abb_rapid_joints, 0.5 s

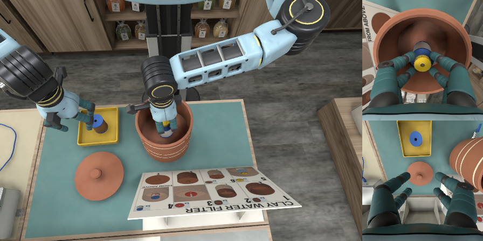R joints 72 64 -74 113 82 -92 -43, 440 -269 280, 0 0 -100, -1 100 0, 46, tips 19 -31 131, 19 32 131, -19 32 131, -19 -31 131. L joints 83 10 -97 88 -96 82 -90, 427 -34 228, -1 1 -100, -98 -18 0, 26, tips 18 21 131, 19 -21 131, -19 -22 131, -19 21 131. Torso joints 864. Base. Camera 686 -19 818, -40 5 -92, 7 100 3
T_ROB_R: MoveAbsJ [71.6,64.5,-74.3,112.8,82.2,-91.7,-43.2], vmax, fine, tool0;
T_ROB_R: g_MoveTo 46.4;
T_ROB_R: Set_thumb [18.8,-30.9,131.2];
T_ROB_R: Set_index [18.6,31.7,130.8];
T_ROB_R: Set_middle [-18.6,31.6,131.0];
T_ROB_R: Set_ring [-18.6,-31.3,130.9];
T_ROB_L: MoveAbsJ [83.2,9.8,-96.9,88.4,-96.5,82.4,-90.1], vmax, fine, tool0;
T_ROB_L: g_MoveTo 26.4;
T_ROB_L: Set_thumb [18.4,21.4,131.0];
T_ROB_L: Set_index [18.6,-21.2,131.1];
T_ROB_L: Set_middle [-18.6,-21.9,131.0];
T_ROB_L: Set_ring [-18.6,21.4,131.1];
Set_torso [864.0];
Set_base [0.0,0.0,0.0];

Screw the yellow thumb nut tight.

T_ROB_R: g_MoveTo 46.3;
T_ROB_R: Set_thumb [18.8,-31.5,130.8];
T_ROB_R: Set_index [18.6,31.8,130.7];
T_ROB_R: Set_middle [-18.6,31.4,131.0];
T_ROB_R: Set_ring [-18.6,-31.1,131.0];
T_ROB_L: MoveAbsJ [81.0,10.3,-94.5,88.7,-98.5,83.9,-21.1], vmax, fine, tool0;
T_ROB_L: Set_index [18.6,-20.8,131.2];
T_ROB_L: Set_middle [-18.6,-21.7,130.9];
T_ROB_L: Set_ring [-18.6,21.4,131.0];
Set_base [0.1,0.0,0.0];
